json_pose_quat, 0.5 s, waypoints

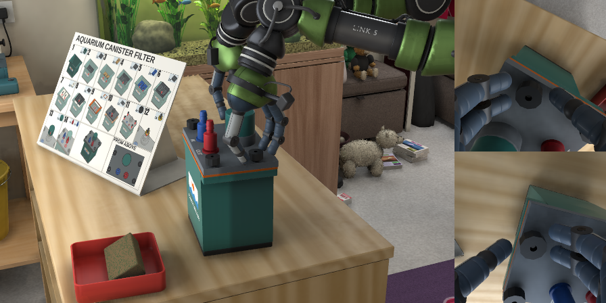R 666 -109 208, -2 13 -99, -53 84 12, 34, tips 0 -26 145, 12 26 146, -12 26 146. L 634 70 209, -7 -11 -99, 81 57 -13, 35, tips 0 27 146, 12 -26 146, -12 -25 146. Base. Camera 736 1124 672, -4 -91 -40, -100 6 -2
{"right": {"position": [0.666, -0.109, 0.208], "rotation": [0.011, -0.273, 0.960, 0.067], "gripper": 0.034, "thumb": [0.000, -0.026, 0.145], "index": [0.012, 0.026, 0.146], "middle": [-0.012, 0.026, 0.146]}, "left": {"position": [0.634, 0.070, 0.209], "rotation": [0.007, -0.456, -0.887, 0.067], "gripper": 0.035, "thumb": [0.000, 0.027, 0.146], "index": [0.012, -0.026, 0.146], "middle": [-0.012, -0.025, 0.146]}, "base": [0.000, 0.000, 0.000]}

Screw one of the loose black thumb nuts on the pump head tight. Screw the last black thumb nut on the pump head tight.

{"right": {"position": [0.654, -0.139, 0.258], "rotation": [0.007, -0.326, 0.945, 0.032], "gripper": 0.035}, "left": {"position": [0.626, 0.101, 0.269], "rotation": [0.004, -0.423, -0.905, 0.035], "thumb": [0.000, 0.026, 0.146]}, "base": [0.000, 0.000, -0.001]}
